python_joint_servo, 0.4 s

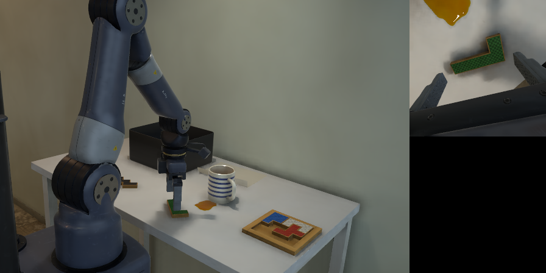R joints -6 20 118 0 41 43, 357 33 43, 0 0 -100, -59 -81 0, 110. Torso joints 531. Base. Camera -377 -680 534, 74 61 -29, 65 -76 5
arm.servo_j([-0.112, 0.352, 2.065, -0.006, 0.723, 0.743])
arm.gripper.move(0.110)
torso.move(0.531)
base.move(0.000, 0.000, 0.000)

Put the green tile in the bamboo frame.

arm.servo_j([-0.110, 0.365, 2.066, -0.006, 0.709, 0.741])
base.move(0.000, 0.000, 0.001)
